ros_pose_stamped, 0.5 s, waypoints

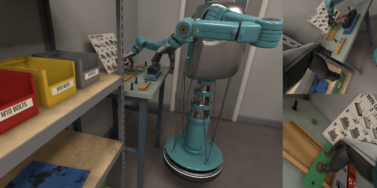R 560 -43 889, -1 0 -100, 99 -13 -1, 32, tips 15 13 125, 15 76 125, 6 43 75. L 289 378 1003, 0 0 -100, -80 60 0, 70, tips 15 -4 124, 21 -89 125, 4 -89 125. Base. Camera 289 1226 1210, 11 -92 -37, -99 -13 3
right_pose: {position: {x: 0.5600, y: -0.0433, z: 0.8888}, orientation: {x: -0.752, y: -0.660, z: 0.003, w: 0.002}}
right_gripper: {position: 0.0316}
right_thumb: {thumb_x: 0.0150, thumb_y: 0.0134, thumb_z: 0.1246}
right_index: {index_x: 0.0153, index_y: 0.0765, index_z: 0.1255}
right_middle: {middle_x: 0.0061, middle_y: 0.0434, middle_z: 0.0745}
left_pose: {position: {x: 0.2892, y: 0.3785, z: 1.0027}, orientation: {x: 0.445, y: -0.895, z: 0.001, w: 0.001}}
left_gripper: {position: 0.0699}
left_thumb: {thumb_x: 0.0150, thumb_y: -0.0040, thumb_z: 0.1245}
left_index: {index_x: 0.0213, index_y: -0.0887, index_z: 0.1253}
left_middle: {middle_x: 0.0044, middle_y: -0.0890, middle_z: 0.1252}
base: {forward: 0.0000, left: 0.0000, turn_left: 0.000}

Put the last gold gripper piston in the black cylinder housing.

right_pose: {position: {x: 0.5595, y: -0.0432, z: 0.8719}, orientation: {x: -0.749, y: -0.663, z: -0.003, w: 0.001}}
right_gripper: {position: 0.0257}
right_thumb: {thumb_x: 0.0150, thumb_y: 0.0183, thumb_z: 0.1245}
right_index: {index_x: 0.0154, index_y: 0.0720, index_z: 0.1255}
right_middle: {middle_x: 0.0061, middle_y: 0.0434, middle_z: 0.0744}
left_pose: {position: {x: 0.2886, y: 0.3790, z: 1.0025}, orientation: {x: 0.445, y: -0.895, z: 0.001, w: 0.001}}
left_gripper: {position: 0.0704}
left_thumb: {thumb_x: 0.0151, thumb_y: -0.0046, thumb_z: 0.1244}
left_index: {index_x: 0.0213, index_y: -0.0893, index_z: 0.1253}
left_middle: {middle_x: 0.0045, middle_y: -0.0895, middle_z: 0.1252}
base: {forward: -0.0002, left: -0.0001, turn_left: 0.000}
